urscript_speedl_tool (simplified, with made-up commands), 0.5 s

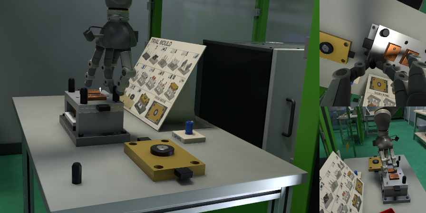R -111 188 1057, 0 100 0, -65 0 76, 14, tips 0 -20 175, 30 100 175, 0 17 178, -30 95 177. Camera 340, 1 22 98, 100 -5 0

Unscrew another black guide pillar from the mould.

speedl(in_tool([0.000, 0.000, 0.000, 0.00, 0.00, -1.08]), a=5)
rq_move(254)
set_thumb([0.000, 0.000, 0.000])
set_index([0.000, 0.000, 0.000])
set_middle([0.000, 0.000, 0.000])
set_ring([0.000, 0.000, 0.000])
